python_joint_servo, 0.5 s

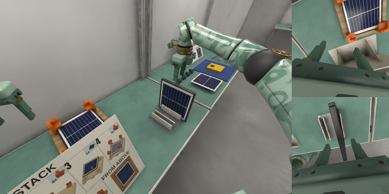R joints 96 36 -84 58 -134 120 -53, 587 -325 291, 0 -1 -100, 55 -84 0, 56. L joints 114 57 -105 101 138 -111 78, 457 316 315, 0 0 -100, -1 -100 0, 77. Torso joints 430. Base. Camera 119 -22 615, 72 -20 -66, -26 -96 0
right.servo_j([1.670, 0.631, -1.464, 1.008, -2.336, 2.102, -0.923])
right.gripper.move(0.056)
left.servo_j([1.997, 0.997, -1.829, 1.759, 2.402, -1.933, 1.357])
left.gripper.move(0.077)
torso.move(0.430)
base.move(0.000, 0.000, 0.000)

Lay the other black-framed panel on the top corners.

right.servo_j([1.514, 0.680, -1.420, 1.096, -2.327, 1.952, -0.810])
